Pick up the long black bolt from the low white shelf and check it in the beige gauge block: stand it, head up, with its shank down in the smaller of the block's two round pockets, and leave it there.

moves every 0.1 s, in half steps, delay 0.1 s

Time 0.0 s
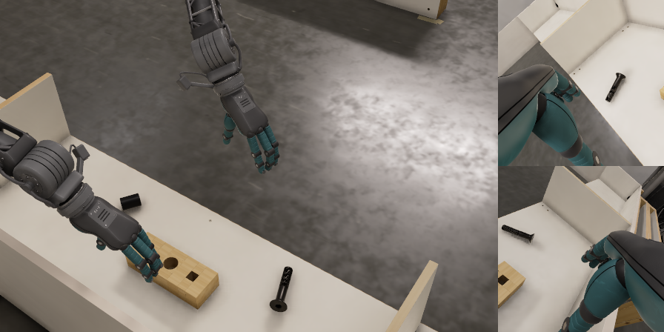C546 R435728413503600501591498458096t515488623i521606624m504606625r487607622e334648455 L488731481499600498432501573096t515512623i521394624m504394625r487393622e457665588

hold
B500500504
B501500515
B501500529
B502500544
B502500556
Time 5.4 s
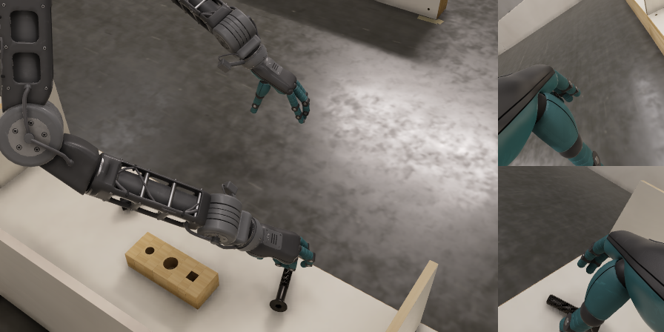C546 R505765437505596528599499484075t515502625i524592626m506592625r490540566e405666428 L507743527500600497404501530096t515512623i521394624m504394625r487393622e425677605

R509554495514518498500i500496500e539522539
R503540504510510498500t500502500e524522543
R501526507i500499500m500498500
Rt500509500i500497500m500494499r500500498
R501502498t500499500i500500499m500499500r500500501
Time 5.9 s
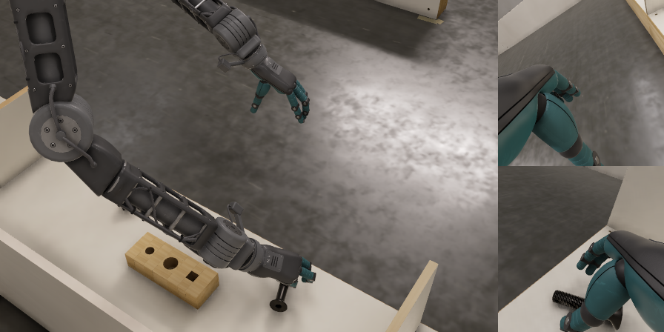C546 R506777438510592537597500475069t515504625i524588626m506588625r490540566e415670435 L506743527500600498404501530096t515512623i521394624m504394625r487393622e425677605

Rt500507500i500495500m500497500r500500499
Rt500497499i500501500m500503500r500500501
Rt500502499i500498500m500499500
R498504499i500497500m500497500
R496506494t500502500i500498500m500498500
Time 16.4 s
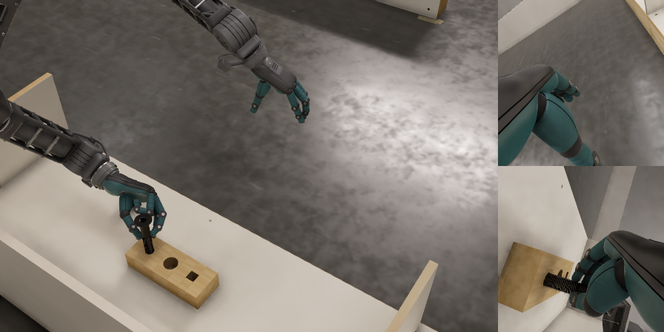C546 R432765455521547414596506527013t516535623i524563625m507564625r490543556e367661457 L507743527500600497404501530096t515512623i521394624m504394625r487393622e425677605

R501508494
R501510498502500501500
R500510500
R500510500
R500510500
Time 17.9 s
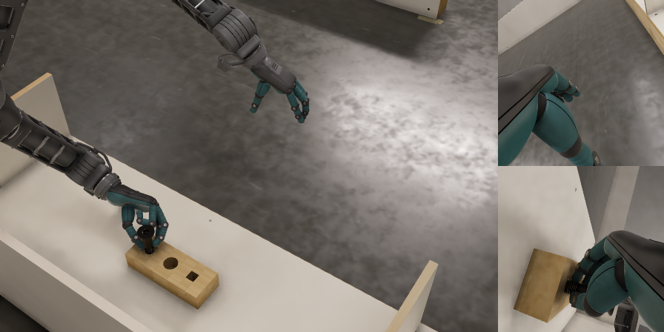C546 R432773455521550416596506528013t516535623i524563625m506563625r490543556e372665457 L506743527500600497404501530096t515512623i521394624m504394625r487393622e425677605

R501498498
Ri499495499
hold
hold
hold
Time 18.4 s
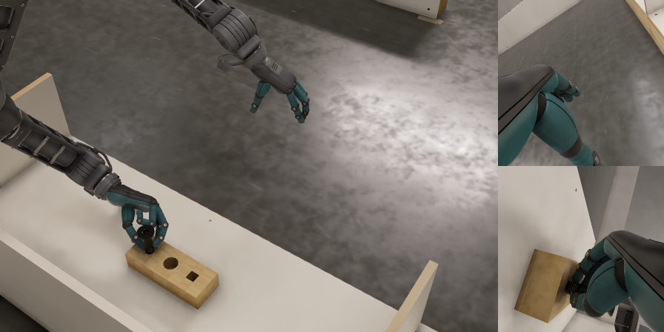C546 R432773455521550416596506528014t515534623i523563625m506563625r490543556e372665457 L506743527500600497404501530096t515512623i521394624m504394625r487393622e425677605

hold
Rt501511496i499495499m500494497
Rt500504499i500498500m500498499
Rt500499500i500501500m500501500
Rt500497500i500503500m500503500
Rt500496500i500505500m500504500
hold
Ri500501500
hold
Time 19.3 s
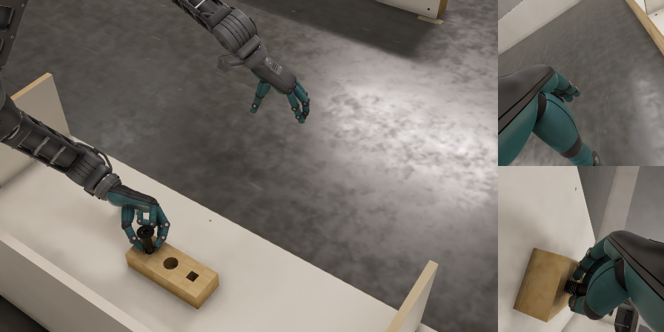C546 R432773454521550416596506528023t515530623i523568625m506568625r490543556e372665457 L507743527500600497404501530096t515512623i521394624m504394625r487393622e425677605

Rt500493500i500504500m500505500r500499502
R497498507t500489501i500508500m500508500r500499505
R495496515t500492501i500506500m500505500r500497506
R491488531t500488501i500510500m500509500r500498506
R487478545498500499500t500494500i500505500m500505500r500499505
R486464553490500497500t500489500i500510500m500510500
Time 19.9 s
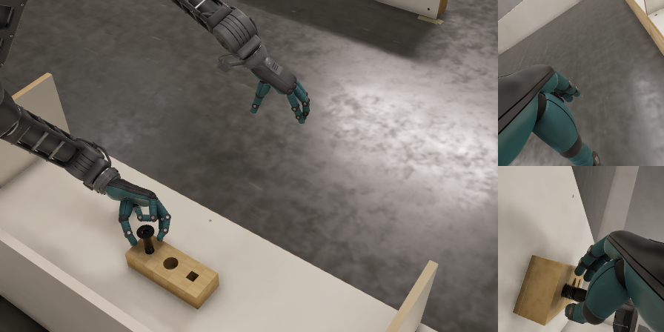C546 R431771459521550416596506528046t515516624i523578625m506578625r490540563e371664459 L507743527500600497404501530096t515512623i521394624m504394625r487393622e425677605

R486452551483500494500t500496500i500504500m500504500r500500502
R487440545475500492500t500490500i500510500m500510500
R491432533470500492500t500495500i500504500m500504500e488492521
R494426522470500492500t500489500i500510500m500510500e493494497
R496424513472500493500t500495500i500504500m500504500e492494485
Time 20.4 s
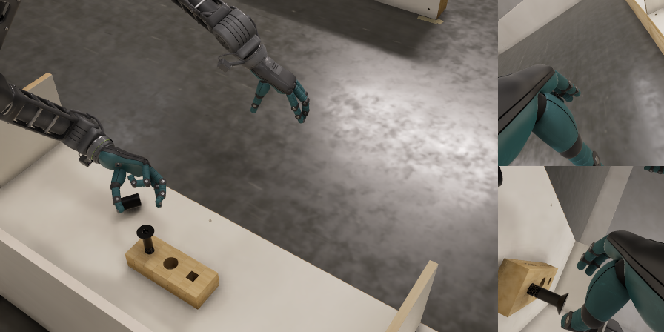C546 R428755470523532408596506527068t515506624i523588625m506588625r490540566e366662465 L506743527500600497404501530096t515512623i521394624m504394625r487393622e425677605

R498438504482500496500t500490500i500510500m500510500e493494477
R499460502492500498500e499496475
R500480500e502500483
hold
hold
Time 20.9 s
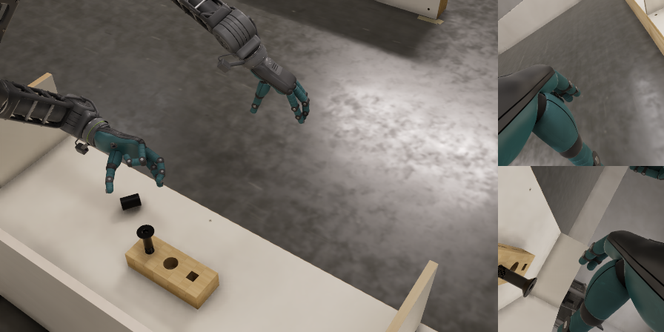C546 R427743471524521405596507526090t515494624i524600625m506599625r490540566e365660460 L506743527500600497404501530096t515512623i521394624m504394625r487393622e425677605

hold
hold
hold
hold
R500500500
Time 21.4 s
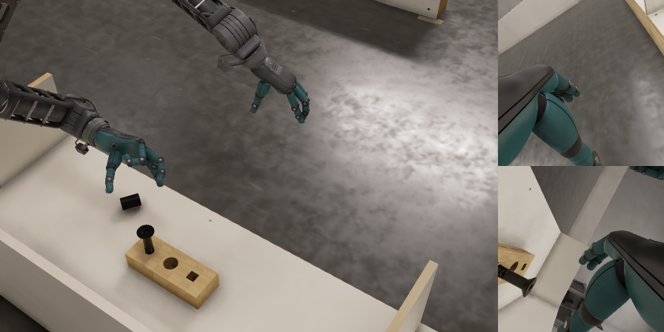C546 R427743471524521405596507526090t515494624i524600625m506599625r490540566e365660460 L506743527500600497404501530096t515512623i521394624m504394625r487393622e425677605

hold
hold
hold
hold
hold
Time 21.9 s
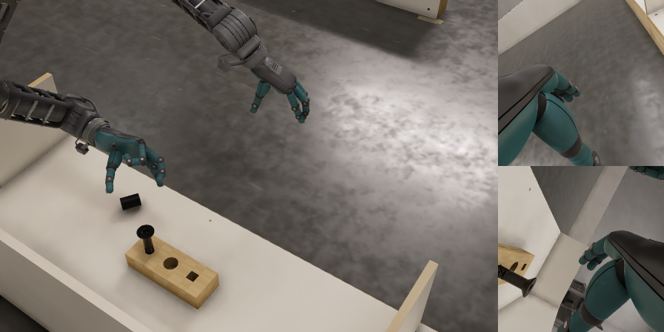C546 R427743472524521405596507526090t515494624i524600625m506599625r490540566e365660460 L507743527500600497404501530096t515512623i521394624m504394625r487393622e425677605

done
